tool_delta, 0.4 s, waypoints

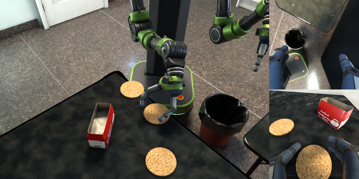R 63 655 528, -59 59 -54, -73 -12 67, 68, tips 0 -43 145, 12 42 146, -12 42 146. L 514 602 757, 4 99 -14, -50 -10 -86, 126, tips 0 75 145, 12 -74 147, -12 -74 147. Camera 704, 0 72 70, 100 0 0

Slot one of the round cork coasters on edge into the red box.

R485498530502500499499t500500500i500500500m500500500 L500500500
